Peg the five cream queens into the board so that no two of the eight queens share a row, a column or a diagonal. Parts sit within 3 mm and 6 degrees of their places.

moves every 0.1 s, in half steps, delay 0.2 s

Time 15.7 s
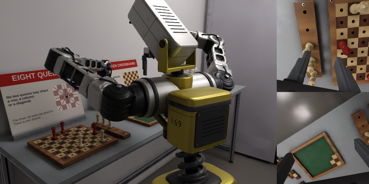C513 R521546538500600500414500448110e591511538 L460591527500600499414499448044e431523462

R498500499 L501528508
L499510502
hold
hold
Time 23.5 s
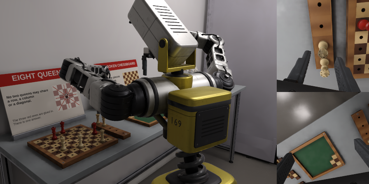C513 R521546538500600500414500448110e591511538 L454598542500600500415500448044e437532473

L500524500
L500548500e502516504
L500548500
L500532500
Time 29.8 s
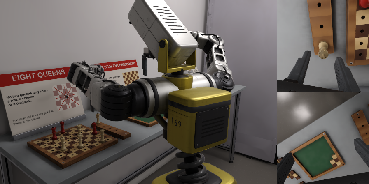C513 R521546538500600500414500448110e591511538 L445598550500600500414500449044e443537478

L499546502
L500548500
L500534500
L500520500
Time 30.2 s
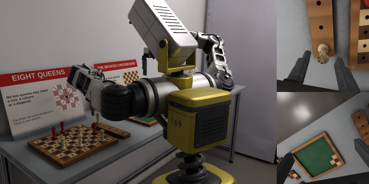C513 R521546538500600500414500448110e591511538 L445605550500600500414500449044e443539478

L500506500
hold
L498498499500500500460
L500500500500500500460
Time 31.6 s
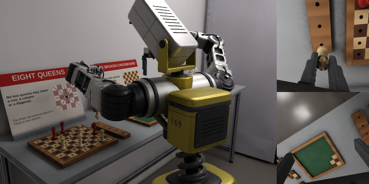C513 R521546538500600500414500448110e591511538 L444596548500600501414500449019e441536477

L442466421
L437488414
L434498411
L434500411
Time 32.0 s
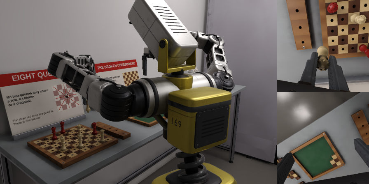C513 R521546538500600500414500448110e591511538 L433584533500600501414500448019e430526464

L434500411
L437500411e464500413
L435500413e471502414
L435502413e476510414
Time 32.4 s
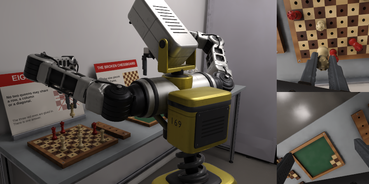C513 R521546538500600500414500448110e591511538 L419584513500600501414500448019e418526444

L435510413e481516418
L438520415
L449546430
L461572448
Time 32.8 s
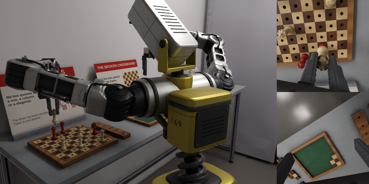C513 R521546538500600500414500448110e591511538 L405586494500600501414501449019e413528424

L478574470
L492560488
L498532499
L500510500
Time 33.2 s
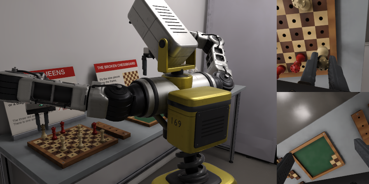C513 R521546538500600500414500448110e591511538 L398601484500600500414500449019e411536414

L500500500
hold
L500500500
L500508500
L500516500
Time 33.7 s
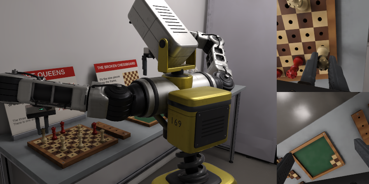C513 R521546538500600500414500448110e591511538 L398603484500600500414500449019e411536414

L500518500
L500516500
L500518500
L500522500
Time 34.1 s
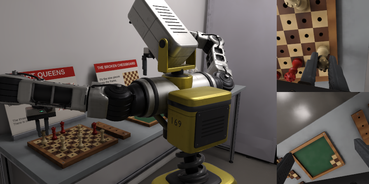C513 R521546538500600500414500448110e591511538 L398605484500600500414500449019e411537414

hold
hold
hold
L500502500500500500525
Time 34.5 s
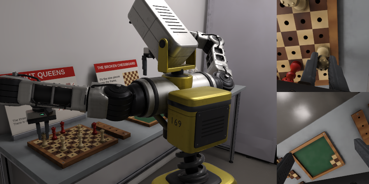C513 R521546538500600500414500448110e591511538 L398608484500600500414500449019e410538414

hold
hold
hold
L500496500
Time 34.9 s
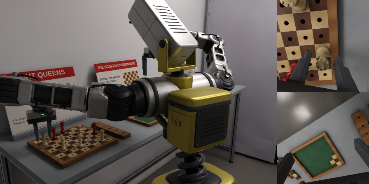C513 R521546538500600500414500448110e591511538 L398609484500600500414500449044e410538414

L500480500
L501458498e503482497
L504436495
L508422488
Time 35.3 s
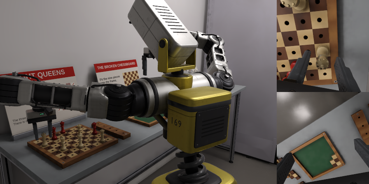C513 R521546538500600500414500448110e591511538 L398607484500600500414500449044e410538414

L516422472
L525428458
L532438448
L533452444
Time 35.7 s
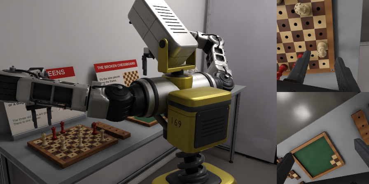C513 R521546538500600500414500448110e591511538 L400591481500600501414500448044e411534409

L529468451
L523480461
L513490479
hold
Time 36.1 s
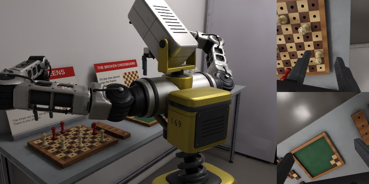C513 R521546538500600500414500448110e591511538 L407580469500600501414500448044e413536398

hold
hold
hold
hold
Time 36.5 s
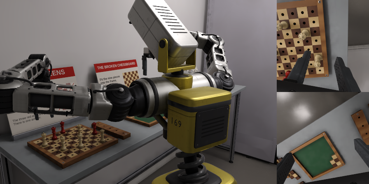C513 R521546538500600500414500448110e591511538 L408579467500600501414500448044e414537396

hold
hold
hold
hold
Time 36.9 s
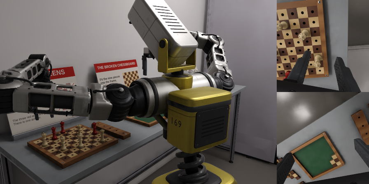C513 R521546538500600500414500448110e591511538 L408579467500600500414500448044e414537396

hold
hold
hold
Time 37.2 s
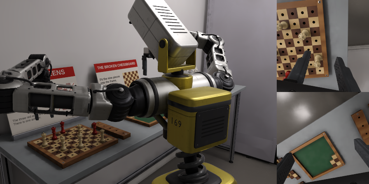C513 R521546538500600500414500448110e591511538 L408579467500600500414500448044e414537396

hold
hold
hold
hold
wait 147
done
